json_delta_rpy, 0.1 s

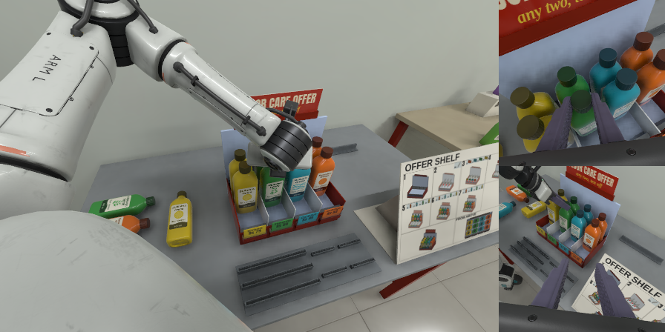R 573 -175 415, 7 74 -67, 99 -10 0, 44. L 516 238 229, 59 36 -72, 51 -86 0, 32. Base. Head 36 42. Camera 138 49 591, 60 44 -67, 59 -81 0

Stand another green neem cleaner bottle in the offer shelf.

{"left": {"grip": 0.38}}
